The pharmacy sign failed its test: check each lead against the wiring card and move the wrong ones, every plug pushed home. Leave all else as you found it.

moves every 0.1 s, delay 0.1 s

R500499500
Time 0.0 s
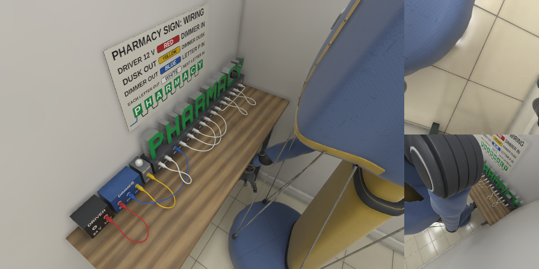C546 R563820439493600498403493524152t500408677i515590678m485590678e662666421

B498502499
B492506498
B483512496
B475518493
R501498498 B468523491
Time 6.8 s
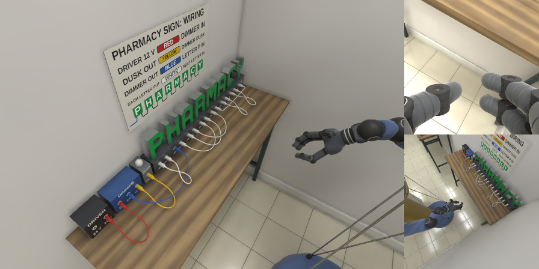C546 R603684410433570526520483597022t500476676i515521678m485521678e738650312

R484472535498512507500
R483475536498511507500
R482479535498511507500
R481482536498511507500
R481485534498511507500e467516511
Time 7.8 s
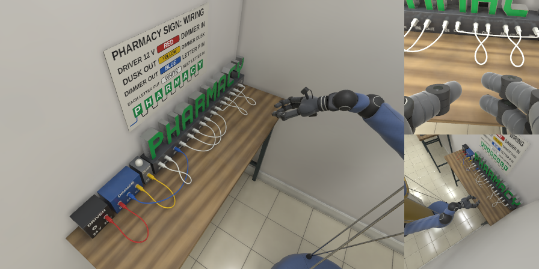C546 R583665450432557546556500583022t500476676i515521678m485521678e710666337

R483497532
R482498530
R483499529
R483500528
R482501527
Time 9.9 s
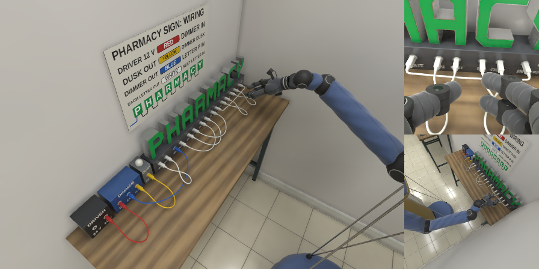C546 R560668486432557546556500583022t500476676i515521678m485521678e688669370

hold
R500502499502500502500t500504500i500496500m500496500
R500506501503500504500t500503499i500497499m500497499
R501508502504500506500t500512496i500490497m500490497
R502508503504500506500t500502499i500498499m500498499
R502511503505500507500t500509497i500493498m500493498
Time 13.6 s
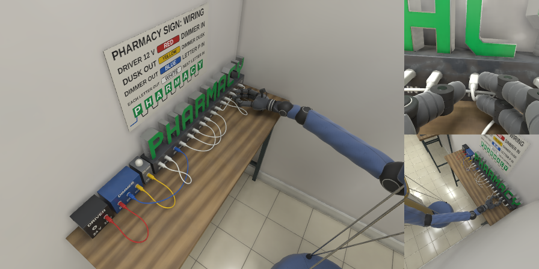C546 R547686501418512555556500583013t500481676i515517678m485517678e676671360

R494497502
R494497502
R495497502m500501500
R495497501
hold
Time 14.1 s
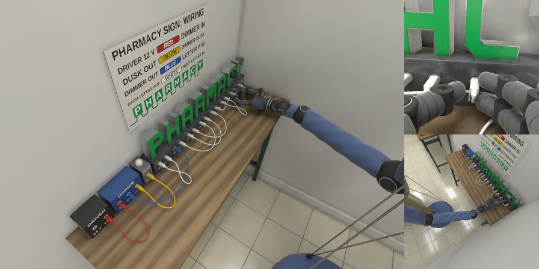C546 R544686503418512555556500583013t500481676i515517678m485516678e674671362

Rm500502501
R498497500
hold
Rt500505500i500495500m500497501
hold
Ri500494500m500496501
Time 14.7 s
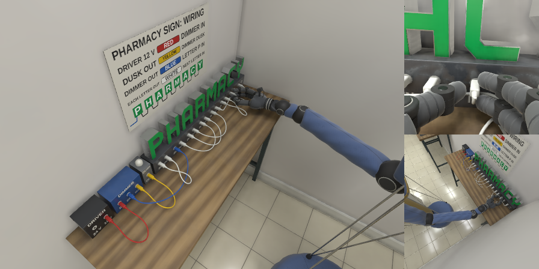C546 R544686503418512556556500583008t500485676i515514678m485515678e674671362

Rt500505500i500494500m500501500
Rt500505500i500494500m500501500
Rt500499500i500494500
Rt500498500i500494500
Rt500502499i500498499
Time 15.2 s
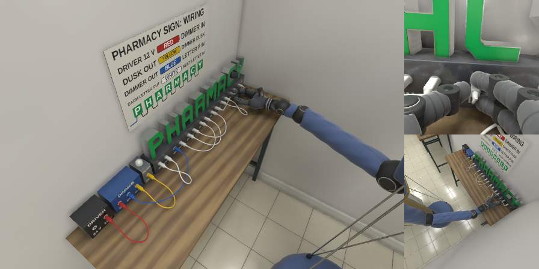C546 R544686503418512556556500583002t500486677i515506679m485516678e674671362

Rt500509497i500496497m500495498
Rt500510496i500496497
R499498499t500503498i500502499m500497499
Rt500495500i500510501m500502501
R502499498t500490501i500514502m500504501
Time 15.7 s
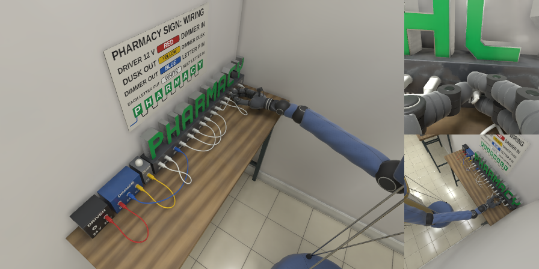C546 R544686503418512555556500583000t500489676i515506676m485515677e674671362

R504499496t500490501i500514502
R508499494t500494500i500512501m500505501
R512499492t500498500i500508500m500505501
R514498489i500502500m500504501
R514498488i500498500m500503501
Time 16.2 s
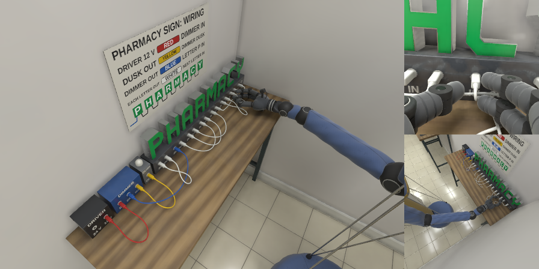C546 R549686499418512555556500583019t500480676i515522678m485520678e678671358

R513498489m500501501
R511497491m500499500
R508497494m500498500
R505497497
hold
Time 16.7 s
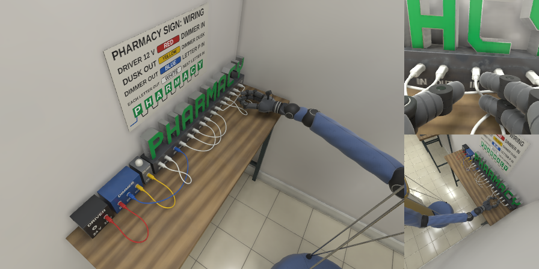C546 R554685496417512555556500583017t500480676i515519678m485520678e682671354

hold
hold
R500496499502500498500m500499500
R501494499504500496500t500503499i500497499m500496499
R500492499506500494500t500501500i500498500m500498500
R499491500507500493500t500504499i500497499m500496499
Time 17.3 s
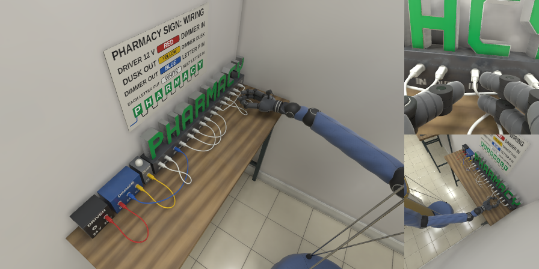C546 R554684496418513556555494583014t500481676i515518678m485517678e684671355

R499491501507499492500t500499500i500501500m500499500
R499491500507499492500t500500501i500500501m500501500
R498492500508499491500t500499501i500501501
R496491500509499491500
R495491501508499491500
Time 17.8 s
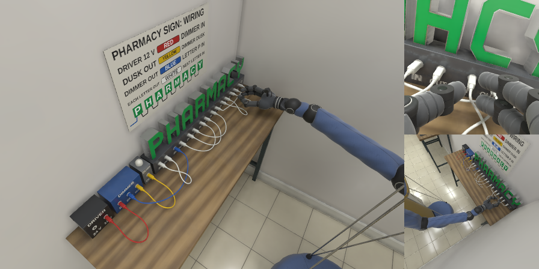C546 R553680497420518557551474582014t500481677i515518678m485517678e687671359

R495492502508500491500
R494494502508500491500
R493495501508499491500
R493496502508499492500
R494497502507500493500
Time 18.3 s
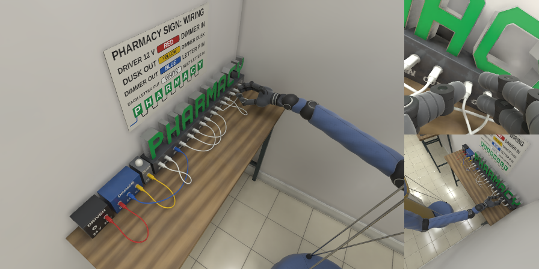C546 R550678498422523559544453577014t500481677i515518678m485517678e687670363

R496497501506500493500
R497498500504500495500
R498498499502499497500
R499498499501500499500
R500498499
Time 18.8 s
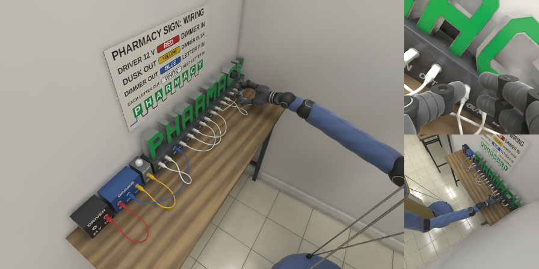C546 R548678500424525560539443573014t500481677i515518678m485517678e686670365

hold
hold
hold
R500499500
R499501501
R498502502
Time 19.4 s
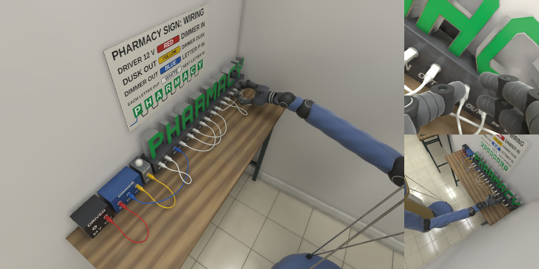C546 R547678500424525560539443572014t500481677i515518678m485517678e686670366

R498503503
R498503503
R498502502
R498501501
R498502501
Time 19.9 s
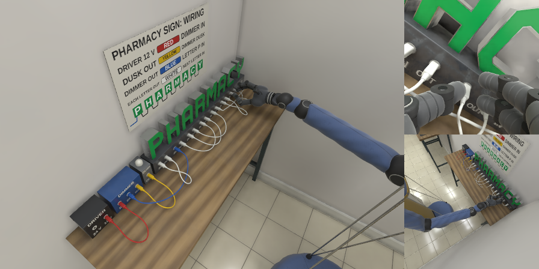C546 R546680502424525560539443572014t500481677i515518678m485517678e684670367

R497502501
R497502501
R498502501
R498502500
R498502500
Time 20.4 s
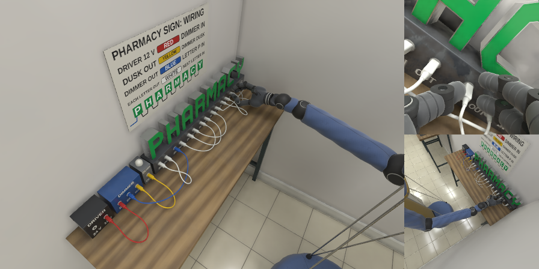C546 R545683503424525560539443572014t500481677i515518678m485517678e683670368

R498503501
R498503500
R498501500
hold
hold
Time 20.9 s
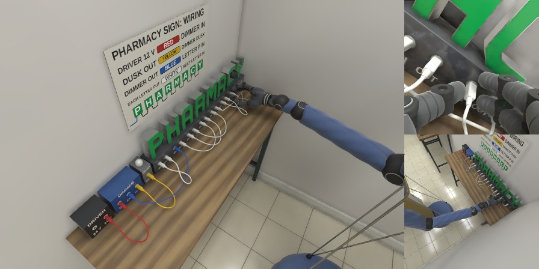C546 R544684504424525560539443572014t500481677i515518678m485517678e682670368

Rt500502500i500498500m500499500
Rt500505500i500494500m500496500
Rt500505500
Rt500500499i500494500m500495500
Ri500494499m500495500
Rt500498500i500494500m500499500
R500498498i500494500m500501500
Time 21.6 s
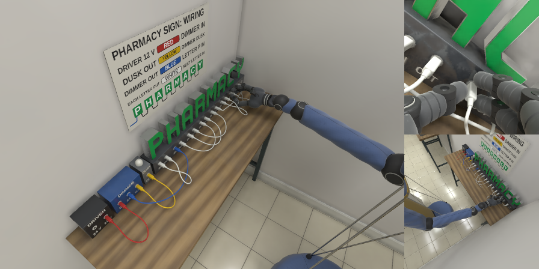C546 R544684504424525560539443572006t500483676i515510678m485512678e682670369

Ri500495500
Rt500502499i500498499m500498499
Rt500513495i500491496m500488496
Rt500523489i500484491m500480492
Rt500527486i500481489m500477489
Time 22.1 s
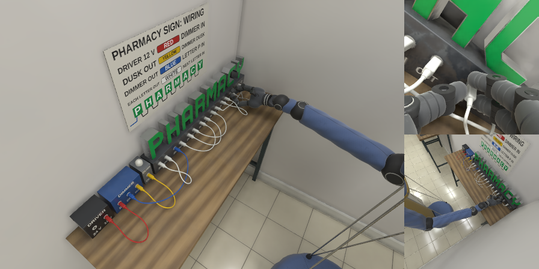C546 R543684504424525560539443573000t500485676i515501676m485511678e682670368

Ri500485492
Ri500487493m500477489
hold
Ri500488493
R502497499
hold
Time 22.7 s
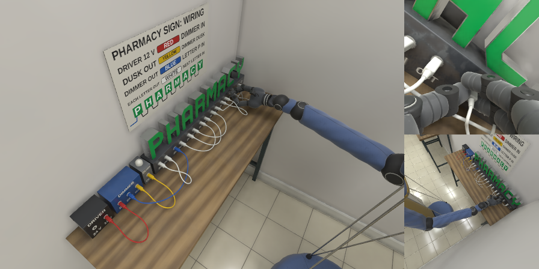C546 R543684504424525560539443573000t500488675i515497674m485512678e682670368

hold
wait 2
R503497498
R504497498
R505497497
R506497496
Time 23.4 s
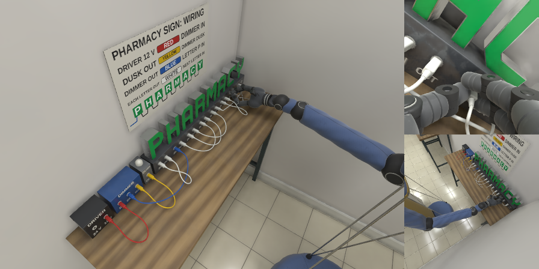C546 R544684504424525560539443573000t500488675i515497674m485512678e682670368

R506498495
R507498495
R508498494
R509499494
R508499494
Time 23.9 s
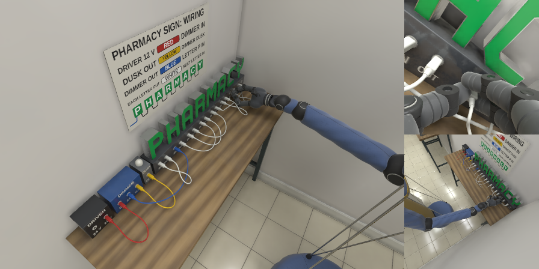C546 R546684502424525560539443573000t500488675i515497674m485512678e685670366

R505499496
R503499497
R502499498
R501499498
hold
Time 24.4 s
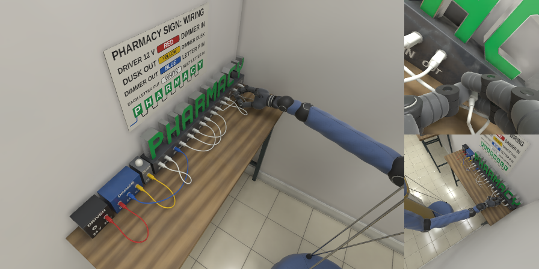C546 R548684501424525560539443572000t500488675i515497674m485512678e686670365

hold
hold
R501494499499500500500
R502489500499500501500
R503487501498500502500
R504486501497500502500
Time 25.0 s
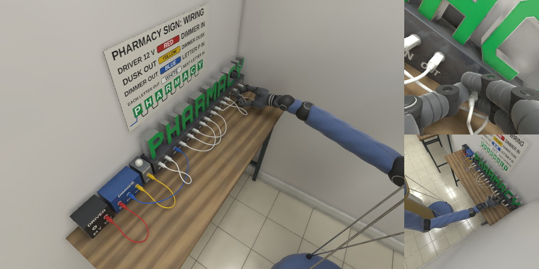C546 R549682501424525560540445573000t500488675i515497674m485512678e686670366

R506485504497500502500
R507486507498501502500
R509488511497501502500
R511491513497500503500
R512492514497500503500
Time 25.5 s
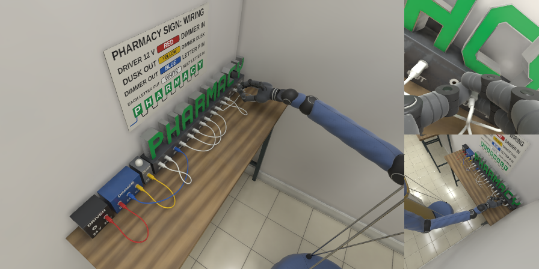C546 R553675505424525559543451576000t500488675i515497674m485512678e688669369

R512494514496501503500
R512495515496501502500
R513496516497500502500
R513497516497500503500
R513499516496501503500
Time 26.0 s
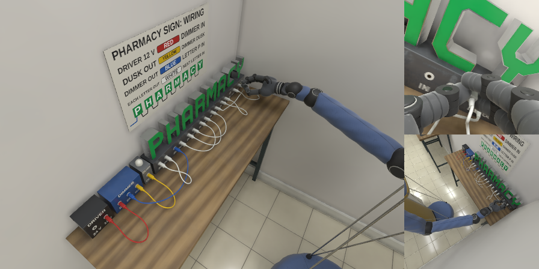C546 R559674514423525558546458579000t500488675i515497674m485512678e690668376

R512501516496501502500
R510502516496501502500
R510503516497501503500
R509505515497501503500
R507506513497500502500
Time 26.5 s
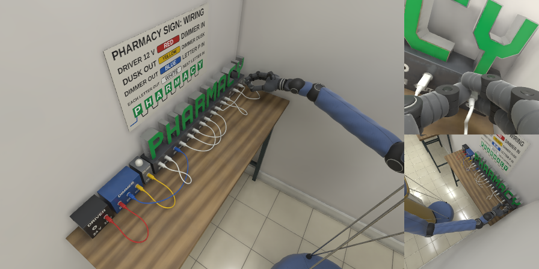C546 R565676524423525558549467580000t500488675i515497674m485512678e690666381

R505507511497500502500
R503509508497501502500
R502510505497501501500
R500509503498501501500
R500508504498500501500
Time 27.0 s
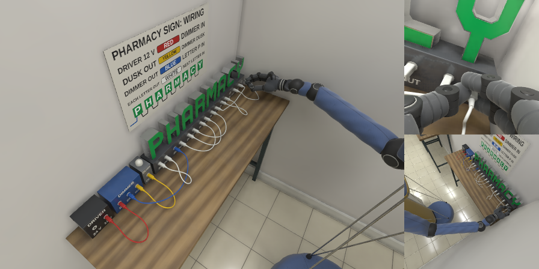C546 R566681529422526557551473582000t500488675i515497674m485512678e687666384

R500505503
R502501502500500501500
hold
hold
hold
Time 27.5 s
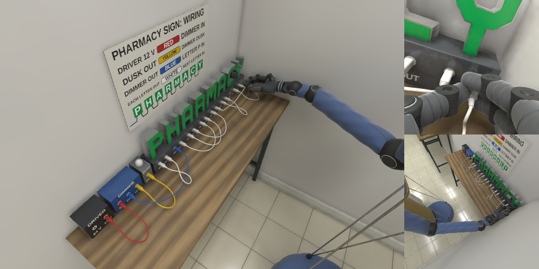C546 R566684529423526558552474581000t500488675i515497674m485511678e687666383

hold
R502499501497501502500
R501498500496503504500
R501498499495503505500
R501499498496503504500e496501497
R501498499498502503500
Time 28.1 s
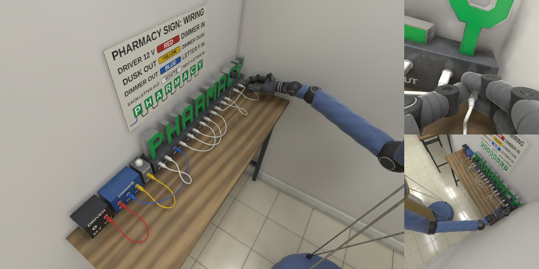C546 R566684530424526560557481580000t500488675i515497674m485511678e684667380

hold
hold
hold
R499498499
R497499500
R495499501
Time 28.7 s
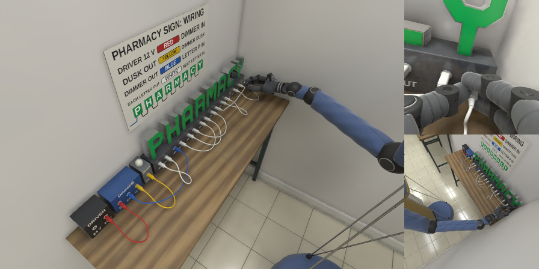C546 R566684530425525561558483579000t500488675i515497674m485512678e683667380

R495498502
R496497501
R497498501
R497498501
R497497500
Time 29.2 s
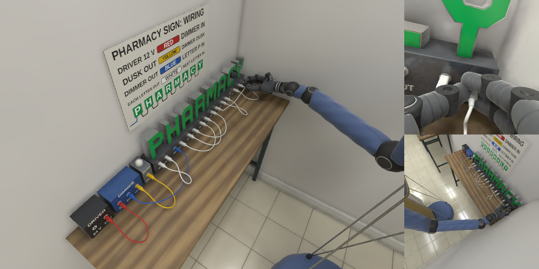C546 R564684531425525561558483579000t500488675i515497674m485512678e681667382

R497497501
R496497502
R495497502
R495497502
R495497502
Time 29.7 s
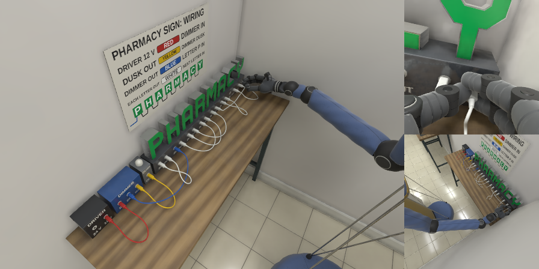C546 R563684532425525561558483579000t500488674i515497674m485512678e681667382

R495497503
R494497503
R495498502
R496498501500499500500
hold
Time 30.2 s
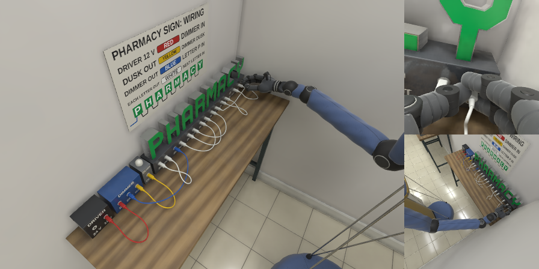C546 R562684532425526561559483579000t500489674i515497674m485512678e680667383

hold
R498498500t500521489i500490494m500479490
R500498498500500501500t500511496i500501499m500488495
R500498498499502502500t500499501i500514503m500500499
R501498497498504502500t500495502i500517504m500503500
R503497495t500494502m500503499
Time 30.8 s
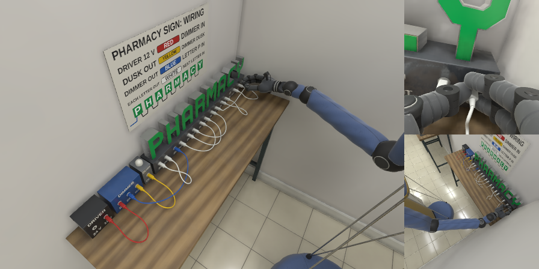C546 R563684532426526563561486578001t500488675i515507676m485515679e678667381

R506496493500501501500t500494502
R508494492t500494502m500500499
R508491493i500502500
R507487494t500500501
R505485494t500502499m500499500
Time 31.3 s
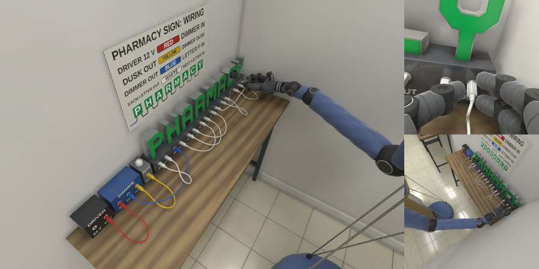C546 R566680529427525563562487577013t500481678i515515678m485516678e681668377

R503489495
hold
hold
hold
hold
R497493493502499499500t500498500i500502500m500502500
